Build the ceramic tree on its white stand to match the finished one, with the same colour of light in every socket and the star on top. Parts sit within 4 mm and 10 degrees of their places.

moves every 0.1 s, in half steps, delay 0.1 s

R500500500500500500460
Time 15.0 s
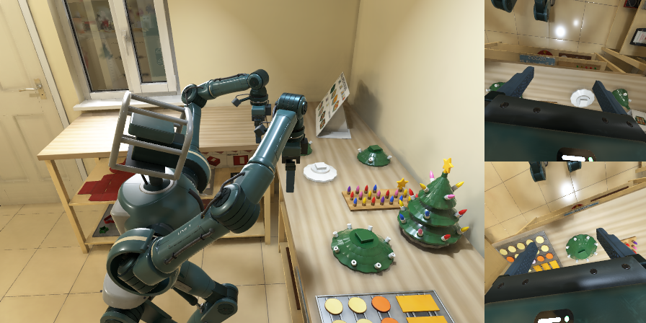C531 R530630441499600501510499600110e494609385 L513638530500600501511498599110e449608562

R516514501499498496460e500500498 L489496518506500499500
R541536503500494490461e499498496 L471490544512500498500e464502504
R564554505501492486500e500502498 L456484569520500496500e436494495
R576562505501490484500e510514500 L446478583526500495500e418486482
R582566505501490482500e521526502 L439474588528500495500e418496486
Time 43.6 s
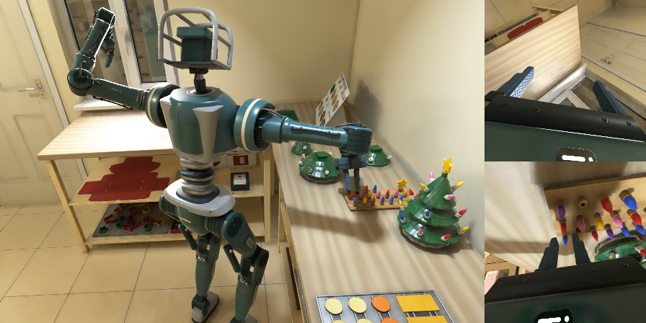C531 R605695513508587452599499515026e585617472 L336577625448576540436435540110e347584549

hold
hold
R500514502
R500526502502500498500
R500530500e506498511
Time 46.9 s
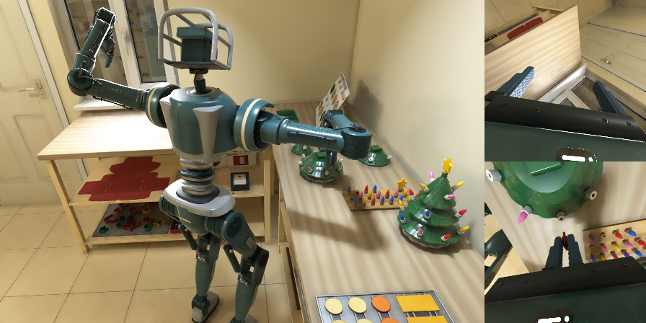C531 R586682538502600500600498506011e582615465 L336577625448576540436435540110e347584549

R500504502
hold
R500500500
R500502500
R501512506500500498500
R502522510499502496500
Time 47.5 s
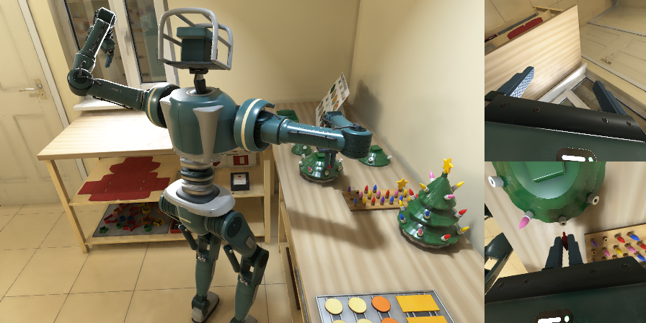C531 R586684540502600501600498505011e582616465 L336577625448576540436435540110e347584549

R500524512
R500520510
R499516508
R499516506
R499514506
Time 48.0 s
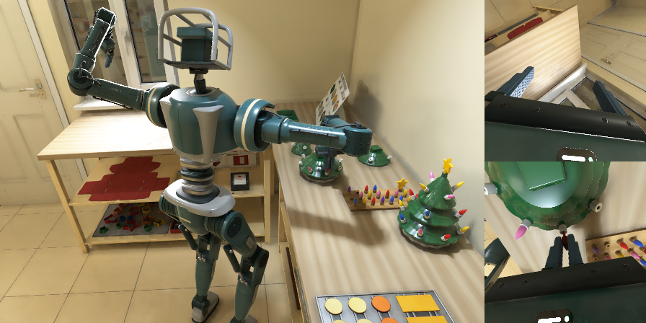C531 R586689542503600501600497505011e584616469 L336577625448576540436435540110e347584549

R499512506
R501508504
hold
hold
R500502500500500500511
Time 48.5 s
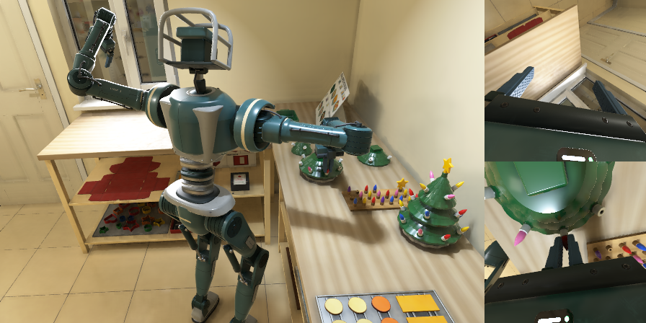C531 R586691544503600501600497504011e585616471 L336577625448576540435435540110e347584549

hold
R500500500
hold
hold
hold
R501486492
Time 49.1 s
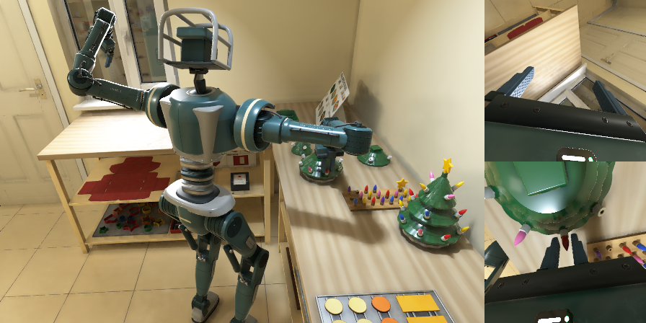C531 R586692544503600501600497504022e585616471 L336577625448576540436435540110e347584549

R502470479
R510460464
R521460449496500501504
R541480436492500501500
R556504425490502502500
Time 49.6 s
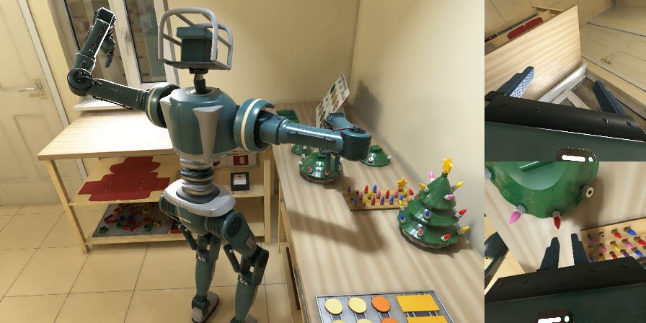C531 R589683535503600500600497505026e581616463 L336577625448576540436435540110e347584549

R563518420488502500500
R565522419488500500500e479506471
R565526419488500500500e482506479
R563528422488502500500e487504484
R554526429488502502500e491504494
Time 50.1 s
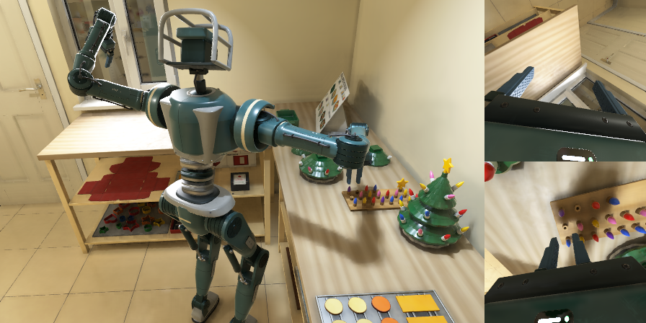C531 R606689513502599489600498504026e575617454 L336577625448576540436435540110e347584549

R544524441490500502500
R527524467
R510524486498500498500
hold
R500504500
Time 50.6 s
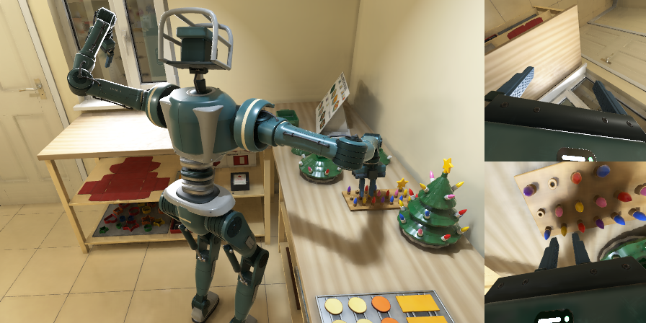C531 R614695503501599483600499504026e575617453 L336577625448576540436435540110e347584549

hold
R500500500
R500502500
R500514500
R498526500
R498530502
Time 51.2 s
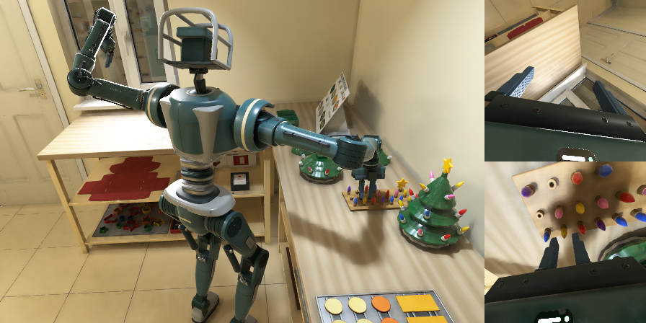C531 R614697503502599483600499504026e575617453 L336577625448576540436435540110e347584549

R498526502
R498520500
R500514498
hold
hold
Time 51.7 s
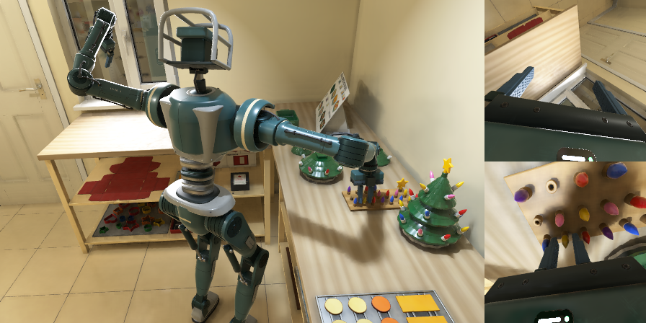C531 R614703503502599483600499504026e576617455 L336577625448576540436435540110e347584549

R500500500500500500482
hold
hold
hold
hold
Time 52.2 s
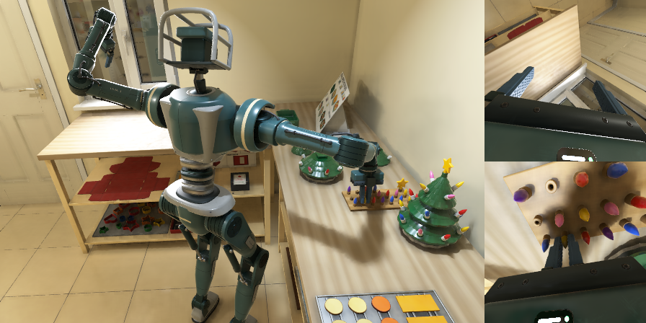C531 R614703503502599483600499504011e576617455 L336577625448576540436435540110e347584549

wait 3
R500484502
R498466502
R498448511503500504500
R496440525507498507500
R490448559513498514500
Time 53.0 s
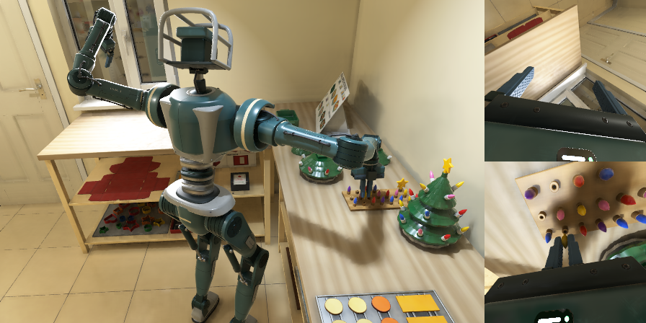C531 R614695505500599485600500504011e575617454 L336577625448576540436435540110e347584549

R485464588518498523500
R486476604523498526500
R485480606525500526500
R484478604523500526500
R484476602523498524500
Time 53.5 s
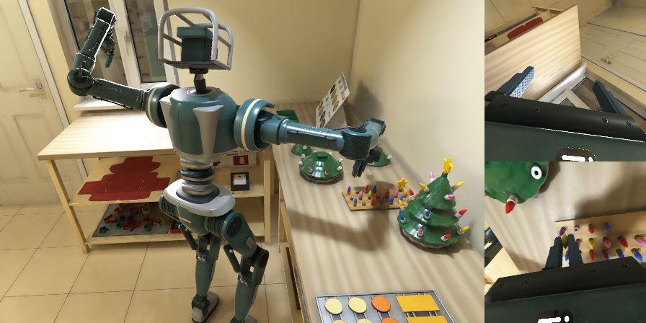C531 R610686529479598503598521507011e582616464 L336577625448576540436435540110e347584549

R484482590522498522500
R485492572517500517500
R488506547510500510500e512496530
R490514526e507498519
R496512511502500502500e503500508
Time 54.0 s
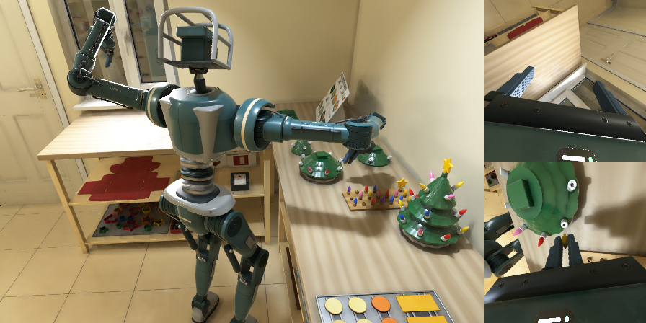C531 R606684548464592516593535512011e587615477 L336577625448576540436435540110e347584549

hold
hold
R500500498
R498502500
R496510503500500498500
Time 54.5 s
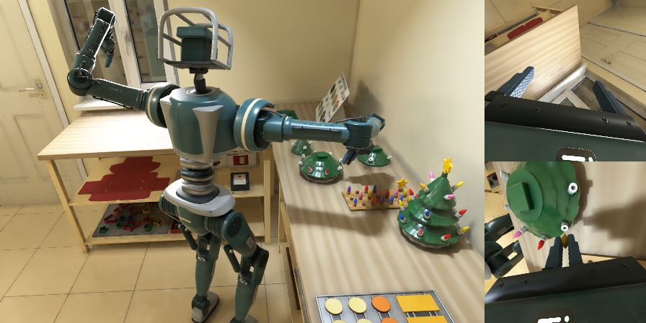C531 R605685549463591517593535512011e587615478 L336577625448576540436435540110e347584549

R493520507
R491522508500500498500
R491520508
R493518507
R493514505
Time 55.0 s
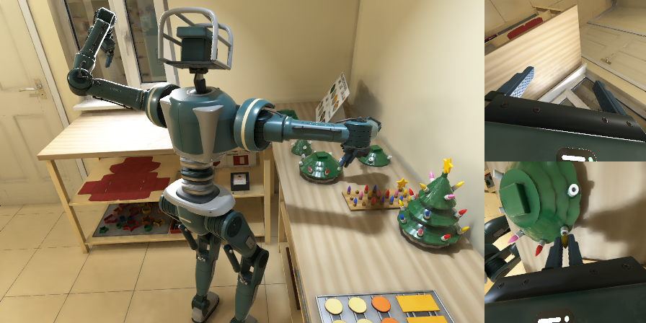C531 R604690551465592517593534512011e588616479 L336577625448576540436435540110e347584549

R495512505
R496510503
R498506502
hold
hold
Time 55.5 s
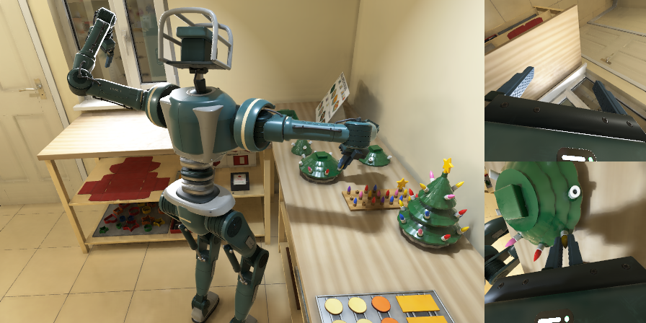C531 R603692552465592517593534512011e588617481 L336577625448576540436435540110e347584549

R500500500500500500514
R500500500500500500511
hold
hold
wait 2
R505486495
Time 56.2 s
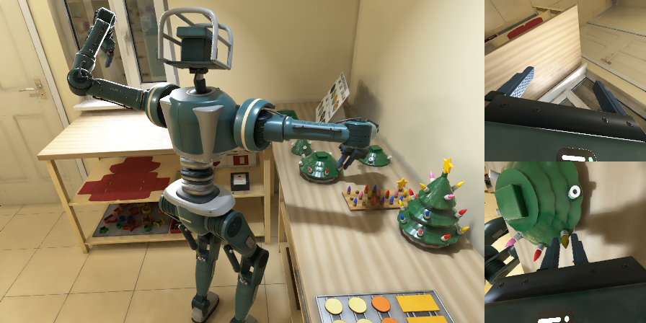C531 R602692552465592517593534512022e588617481 L336577625448576540436435540110e347584549

R512470486
R519460470497498496500
R520460452494496491504
R514480428489492484500
R504504408484488477500
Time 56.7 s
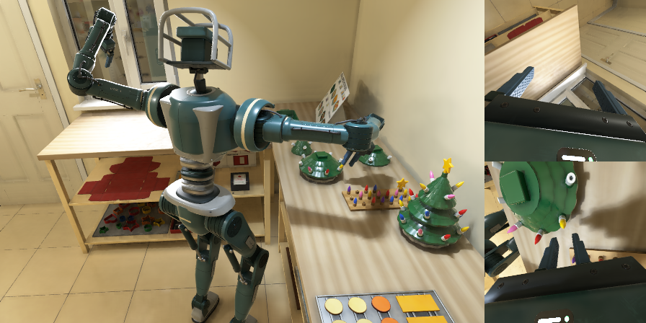C531 R606684543469594514595529513026e587615475 L336577625448576540436435540110e347584549

R496518399479486473500
R494520397479484473500
R496520397479484475500
R496520399481484475500e454510437
R496522409482486477500e455514443
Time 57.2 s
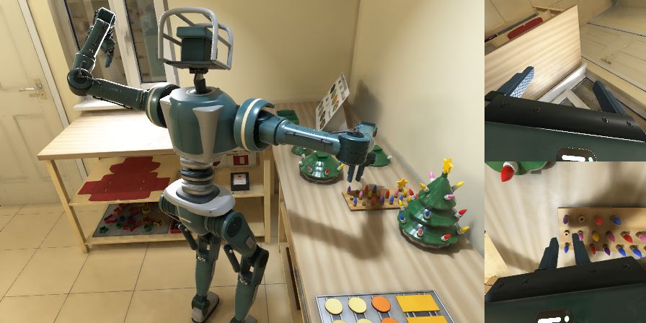C531 R606689516492599494597509523026e578616457 L336577625448576540436435540110e347584549

R497524425484490479500
R500526453490494488500
R500526480495496495500
R501516496
hold
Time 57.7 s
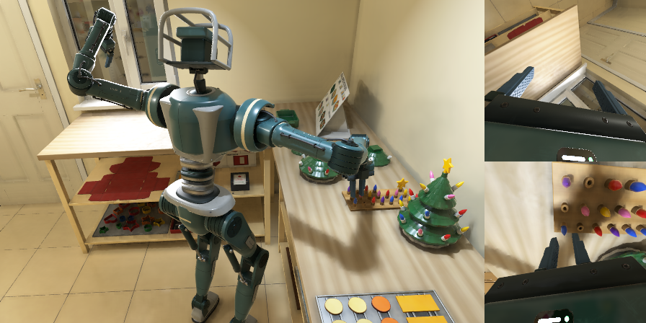C531 R605695502506599484595499530026e570618448 L336577625448576540436435540110e347584549

hold
R498514500
R496528503500502502500
R498532502
R500526500
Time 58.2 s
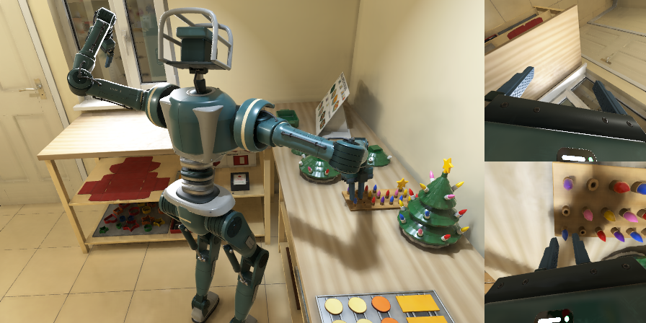C531 R605698503505599484596499529026e571618449 L336577625448576540436435540110e347584549

R498518500
R500512502
hold
R500502500
R500500500502500500482
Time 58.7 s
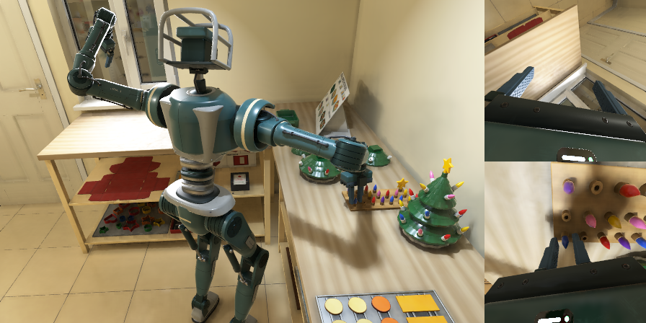C531 R605703503505599484596500529026e573617451 L336577625448576540436435540110e347584549

hold
hold
hold
hold
hold
R498484500
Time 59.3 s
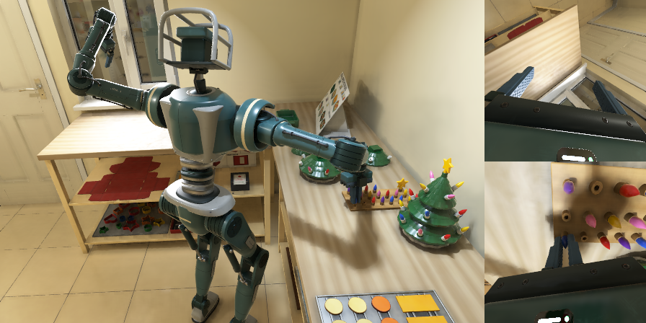C531 R605703503505599485596499529011e573617450 L336577625448576540436435540110e347584549

R498464502
R500448512498498502500
R503442526499496506500
R510454557501492514500
R516472587502490520500
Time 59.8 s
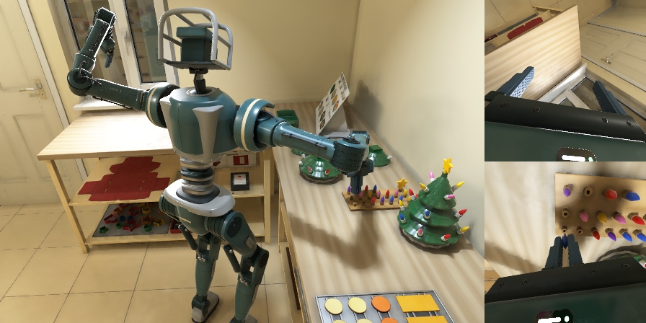C531 R605691507502599485595502531011e572617450 L336577625448576540436435540110e347584549

R518486602502488522500
R517492607502488522500
R515490605502488524500e548488609
R515486603502488524500e539486613 Le500498498
R515484603504488522500
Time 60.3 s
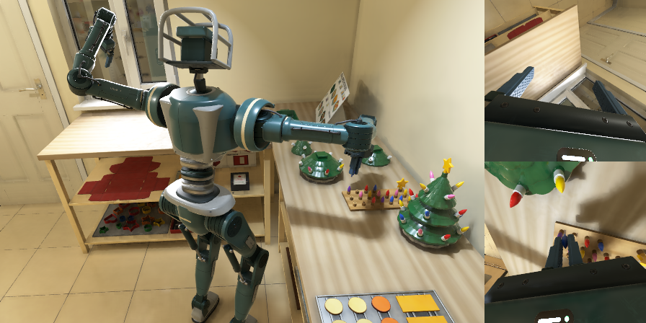C531 R610687534482597486588522541011e586615475 L336577625448576540436435540110e347584549

R515486603504488522500
R516484601502488522500
R518484598502488522500
R514488589504490520500
R507496574503492516500
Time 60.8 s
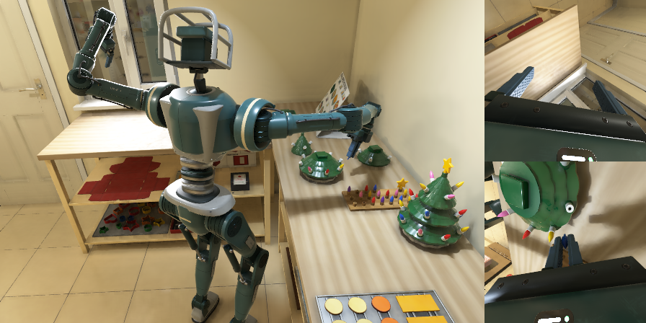C531 R614683562464592485576539552011e590616509 L336577625448576540436435540110e347584549

R500508545501494508500
R493516518
R496512501500500500500
hold
hold
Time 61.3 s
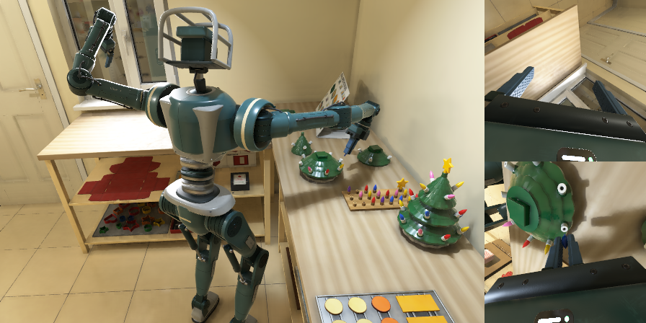C531 R613685570459590484572543555011e586620525 L336577625448576540436435540110e347584549

hold
R496508501503502493500
R490518500504502491500
R489520498503502493500
R490518500502502498500
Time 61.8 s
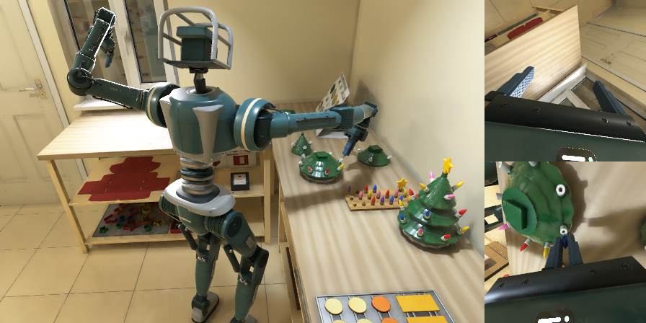C531 R611687570462592486574539555011e587620521 L336577625448576540436435540110e347584549

R490516500
R492514499
R492514499
R494512501
R496508501
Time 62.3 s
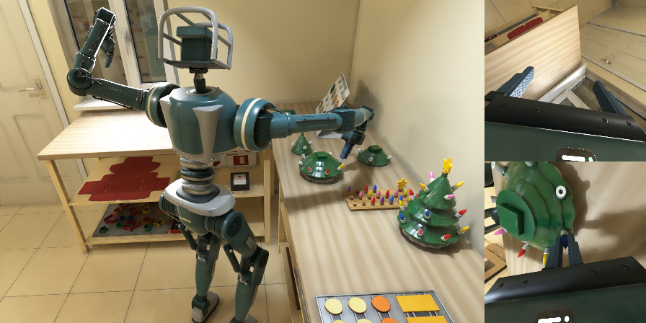C531 R609691570463592487575538554011e588621519 L336577625448576540436435540110e347584549

hold
hold
R500502500500500500511
hold
hold
hold
